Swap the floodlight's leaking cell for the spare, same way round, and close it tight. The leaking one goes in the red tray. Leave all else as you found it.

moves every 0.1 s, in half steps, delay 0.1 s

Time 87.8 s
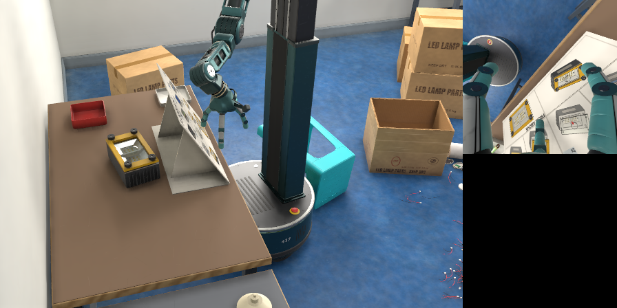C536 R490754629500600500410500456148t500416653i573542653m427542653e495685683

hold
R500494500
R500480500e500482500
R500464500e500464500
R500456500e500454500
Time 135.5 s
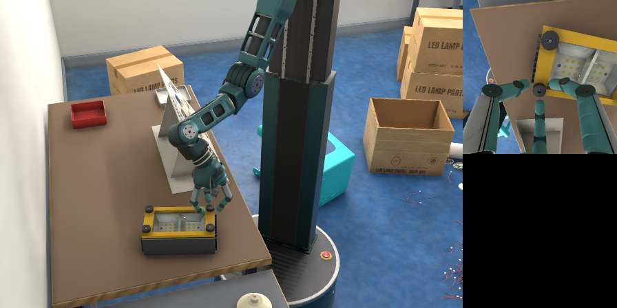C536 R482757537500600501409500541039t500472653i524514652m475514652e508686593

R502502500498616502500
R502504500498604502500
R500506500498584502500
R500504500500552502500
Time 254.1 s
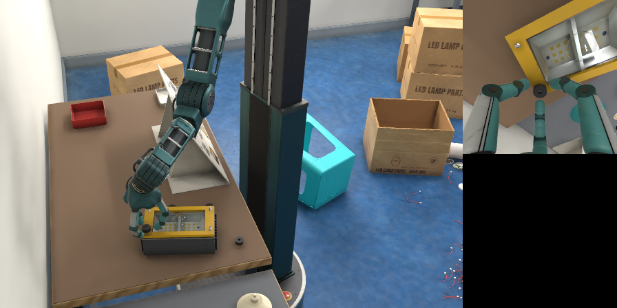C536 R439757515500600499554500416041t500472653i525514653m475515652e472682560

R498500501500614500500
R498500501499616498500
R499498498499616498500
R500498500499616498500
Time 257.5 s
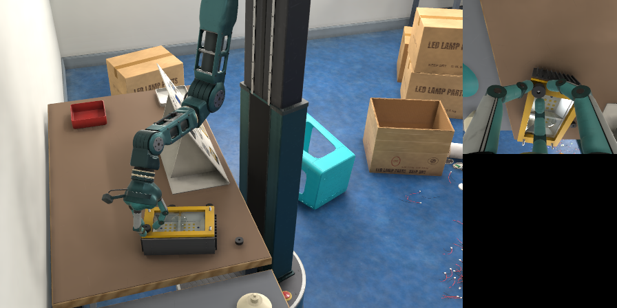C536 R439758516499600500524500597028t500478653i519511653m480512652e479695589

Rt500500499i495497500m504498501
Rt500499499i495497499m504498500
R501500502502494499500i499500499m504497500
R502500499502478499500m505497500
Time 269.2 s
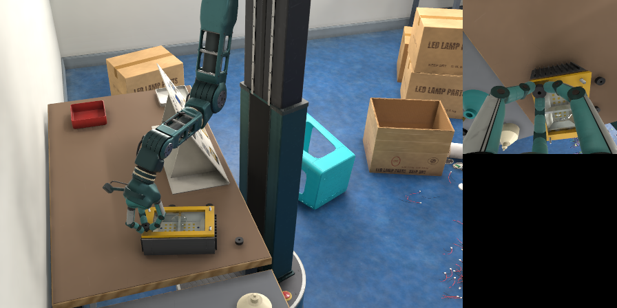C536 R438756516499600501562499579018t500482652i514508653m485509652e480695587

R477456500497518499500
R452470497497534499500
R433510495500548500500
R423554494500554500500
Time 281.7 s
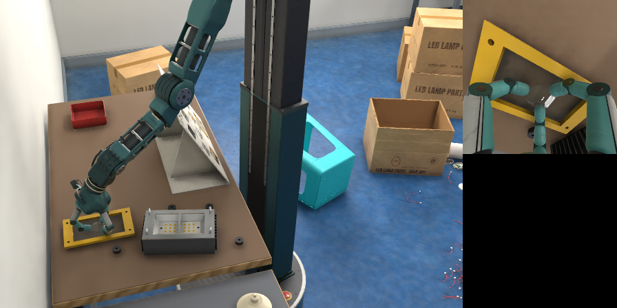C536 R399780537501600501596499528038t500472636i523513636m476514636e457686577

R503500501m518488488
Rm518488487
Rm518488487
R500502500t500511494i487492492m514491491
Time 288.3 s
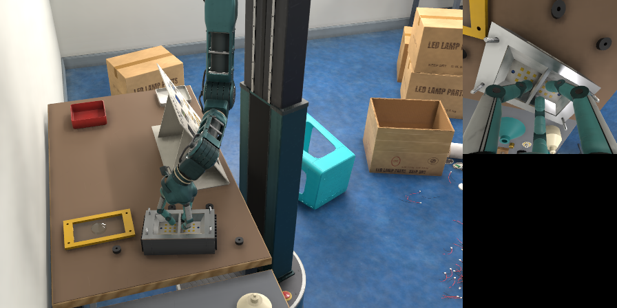C536 R462763526500600500600500503026t500477652i518510652m482510652e488697592

hold
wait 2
Rt500505500i495497500m505497500
hold
Rt500505500i495497500m505497500
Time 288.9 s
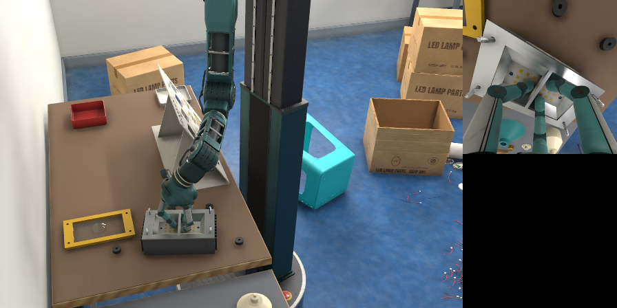C536 R462765526500600500600500503024t500479652i518510653m482510653e488697592

Rt500505500i495497500m505497500
Rt500505500i495497500m505497500
Rt500505500i495497500m505497500
Rt500500499i494497499m506497499
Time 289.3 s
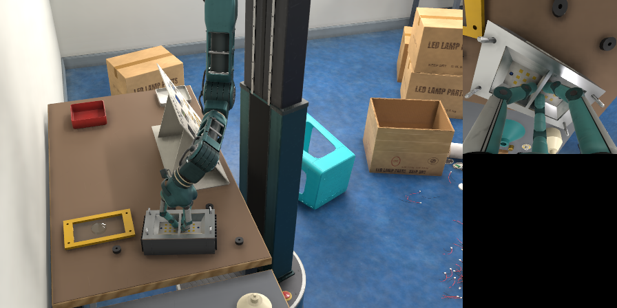C536 R461765526500600500600500503010t500486653i511507653m488507653e488697592

Rt500499499i494496499m501499499
Rt500507497i493496496m507496496
Rt500519492i483490488m518490488
Rt500527485i474485478m527484479
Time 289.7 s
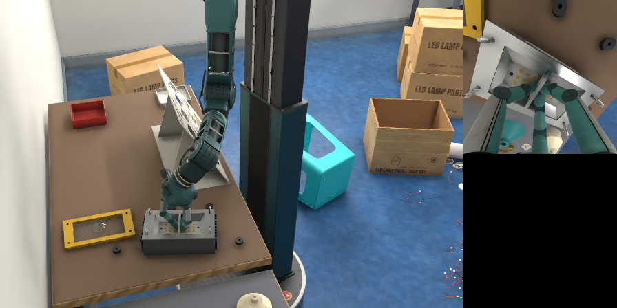C536 R462765526500600500600500503005t500485653i507504653m492505652e488697592

Rt500528482i471483474m529483475
Rt500528482i472483475m528483476
R500498500t500527483i473483476m527483477
R500494500i473483476m527483477
R500486500i473483476m527483477
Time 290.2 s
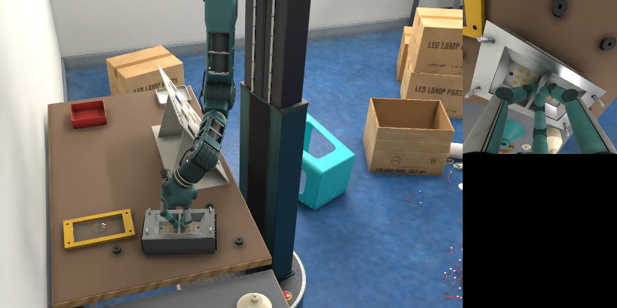C536 R462765526500600500600500503001t500487652i506503652m494503651e488697592

R500478500i473483476m526483477
R501470502i473483476m526483477
R500460500i473482476m526483477
R500456500i474482476m526482477
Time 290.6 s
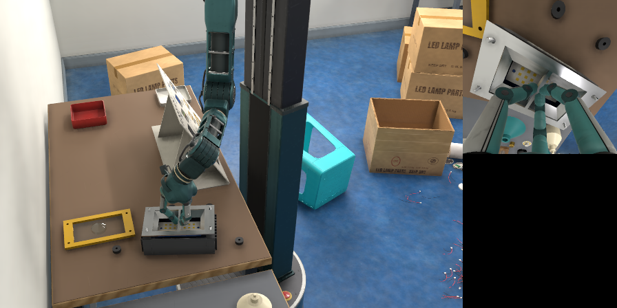C536 R462760526500600500600500503001t500487652i506503652m494503651e488697592

R500456500i474482476m526482477
R500468500i474482476m526482477
R500484500t500528482i474482476m525482477
Ri474482476m525482477
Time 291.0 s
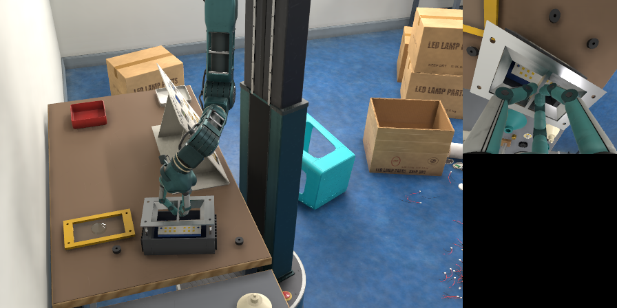C536 R462752526500600500600500503001t500487652i506503652m494503651e488697592

Ri474481476m525482477
Ri474481476m525482477
R486498504500504500500i475481476m525481477
R459498510500512500500i475481476m525481477
R428496516500520500500i475481477m525481478
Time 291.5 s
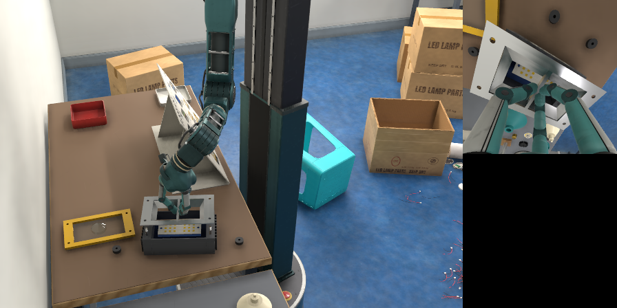C536 R461751527500600500600500502001t500487652i506503652m494503651e488697592

R403494524500528500500i475481477m524481478
R389490527500532500500i475481477m524481478
R384490528501534502500i475481477m524481478
R384492528501534502500i475481477m524481478
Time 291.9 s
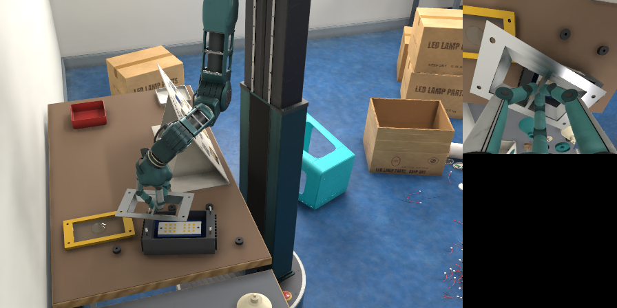C536 R442750531501600500599499484001t500487652i506503652m494503651e484696590

R385494532499536503500i475480477m524481478
R388500542499536503500i476480477m524481478
R396508555501536502500t500528481i476480477m524481478
R408518569501534502500i476480477m523481478
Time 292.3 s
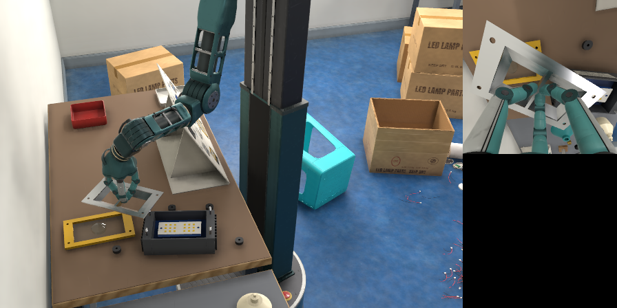C536 R418749538500600500591500460001t500487652i506503652m494503651e474693584

R422530582502534503500i476480477m523481478
R436538593502532503500i476480477m523480478
R445542596501532502500i476480477m523480479
R448544597501530502500i476480477m523480479
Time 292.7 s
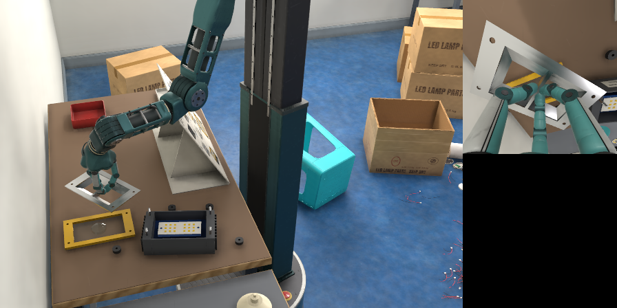C536 R401755555500600501579500439001t500487652i506503652m494503651e466692586

R448544597501530502500i477480477m523480479
R449546596501530502500i477480477m522480479
R449544596501530502500i477480478m522480479
R457548585502526503500t500529481i477480478m522480480
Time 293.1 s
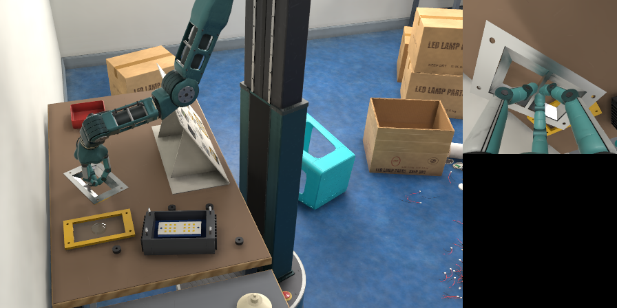C536 R390765575500600500563500423001t500487652i506503651m494503651e459690590

R469554559502518503500i477480478m522480480
R483552531501510502500i477480478m522480480
R494538510i477480478m522480480
R500520500i478480479m521480480
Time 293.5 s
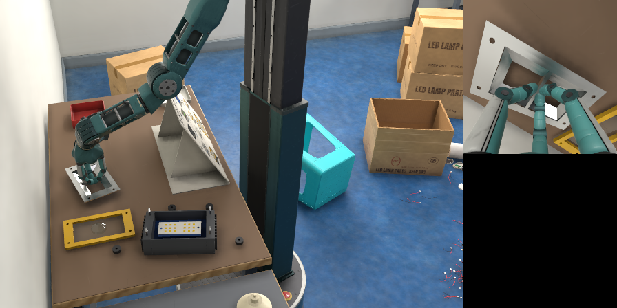C536 R384776589499600501552501414001t500487652i506503651m494503651e447685591

R502508499i478480479m521480480
Ri478480479m521480481
Ri478480479m521480481
Ri478480479m521480481
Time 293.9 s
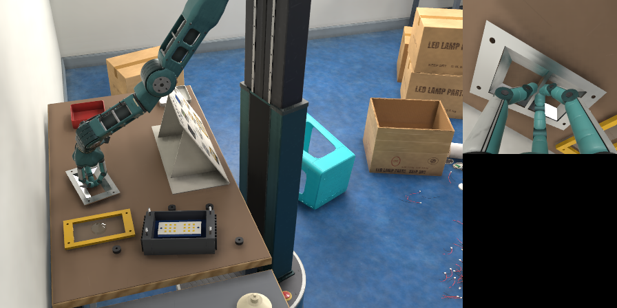C536 R383778589499600501551502414001t500487652i506503651m494503651e444683590

Rt500516492i488489491m512490492
Rt500500501i499500500m501500500
Rt500499500i501500500m499500500
Rt500499499i501501499m499501499
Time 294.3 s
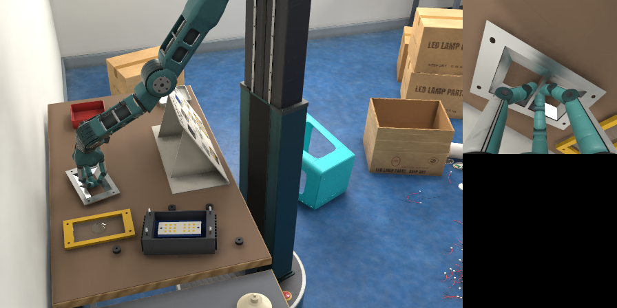C536 R383778589499600501552502414003t500486653i507504652m493504652e444683590

Rt500499499i501501499m498501499
Rt500498500i502501500m498501500
Rt500491500i511506501m489506501
Rt500485500i517510501m483510501
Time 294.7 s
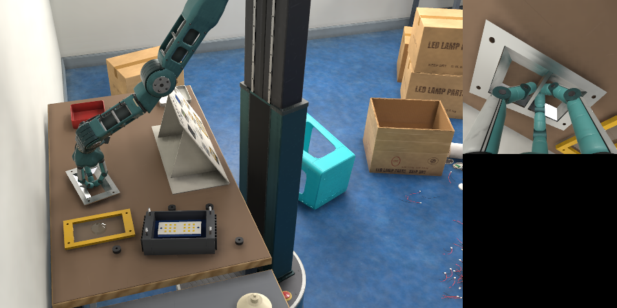C536 R383778589499600501551502414007t500484652i509505652m491505651e444683590

Rt500485500i516509500m486508501
Rt500489500i513508500m493504501
Rt500500501i509505500m497502501
R502502499t500506500i506503501
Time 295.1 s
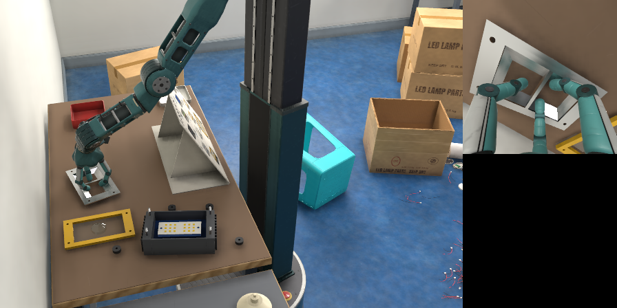C536 R383778589499600501552502414041t500467652i525514651m478513652e444683590

Rt500507500i504502502
Rt500508497i493496498m510494496
Rt500516493i479488491m522487489
Rt500523488i469482482m530482480
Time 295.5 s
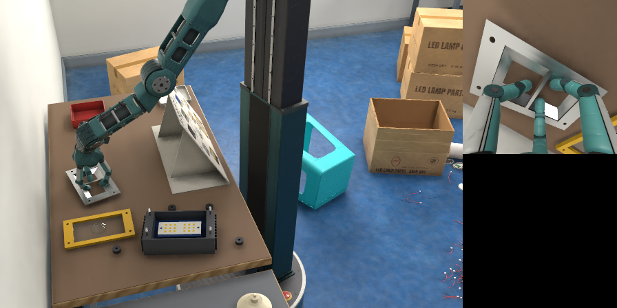C536 R384778589499600501551501414029t500477651i522513650m483510650e444683590

Rt500516492i478487488m519489488
Rt500488506i514508509m481511509
R499488498t500485507m483510509
R501466497500502500500t500485506i515509508
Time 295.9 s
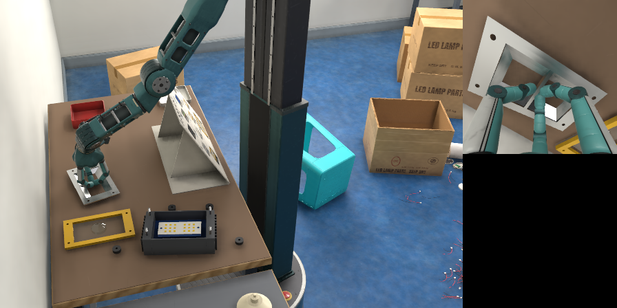C536 R383778589499600501552502414015t500480650i512507648m488507649e444683590

R507450475500522500500t500497501i507504503m495503502
R515444438498554501500t500502499i502501501m499501500
R520446403498580501500t500504499
R524452382497596502500t500502499
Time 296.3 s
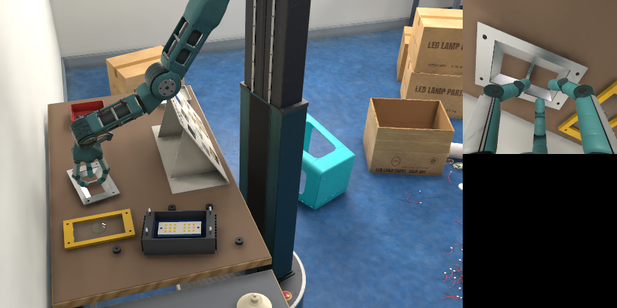C536 R385768581498600500529501404035t500473653i522513653m478513653e448684589

R528456376493604504500
R529454375488608507500
R531452378483610507500
R535454381480610505500
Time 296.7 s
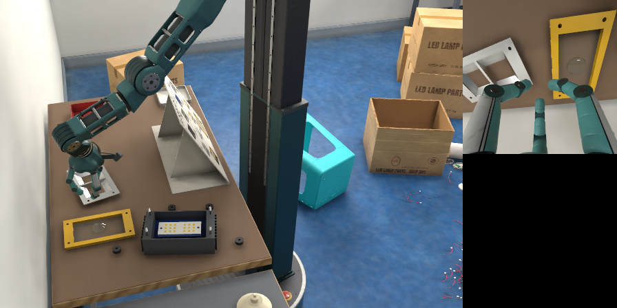C536 R391759555492600497456494410034t500475652i522513653m478513653e438672574

R543458390485608497500
R552466403492610486500
R562476427498604480500
R571488455501592481500
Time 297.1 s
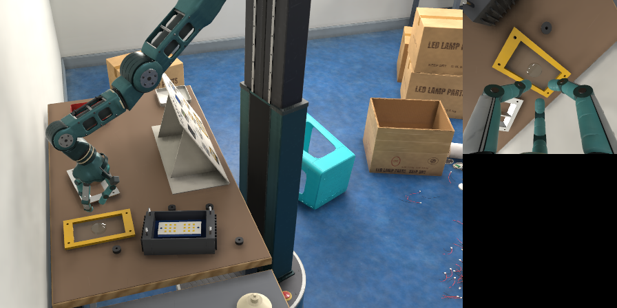C536 R400751533491600496406491468034t500475652i522513653m478513653e437666566

R577494477503582485500
R581498488501576490500
R584502498500574496500
R587506503499574498500
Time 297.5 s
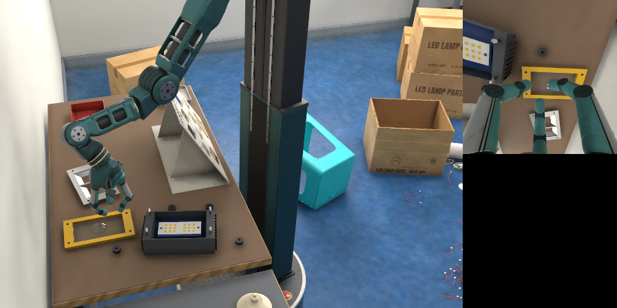C536 R416750528499600500403499525034t500475652i522513653m478513653e447678572

R599508503499582498500
R618508504499596498500
R630508506497604499500
R631506507497606499500
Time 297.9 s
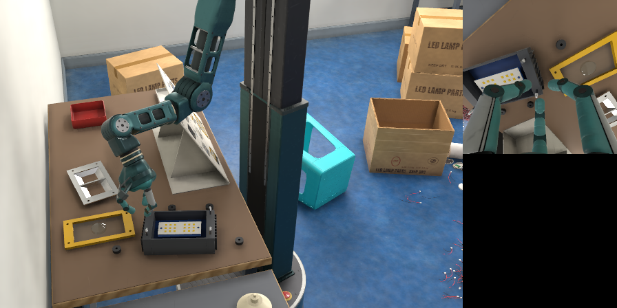C536 R437752529499600501436499577034t500475652i522513653m478513653e470693586

R614506506497594499500
R584504502497572499500
R551504501497544499500
R521502500497520499500
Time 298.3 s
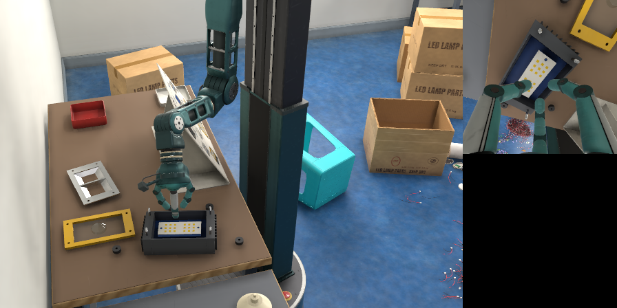C536 R459753529500600500491500600034t500475652i522513653m478513653e489698604

hold
hold
hold
hold
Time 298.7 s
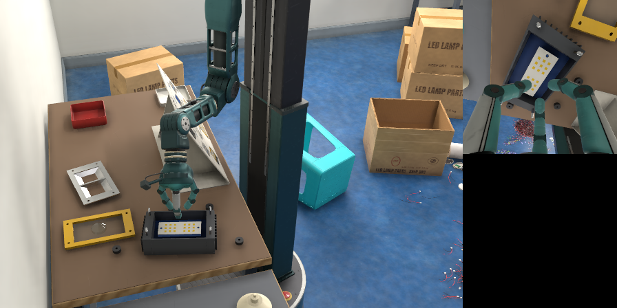C536 R460753529500600499496501600034t500475652i522513653m478513653e490698606

hold
R500502500502500499500
hold
hold
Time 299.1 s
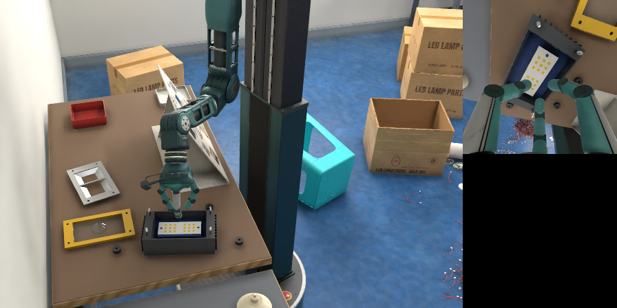C536 R460753529500600500496500600034t500475652i522513653m478513653e490698606

R501500502
hold
Rt500497500i503501500m498501500
R500510500t500492500i507504500m493504500
R498518501t500487500i512507500m488507500
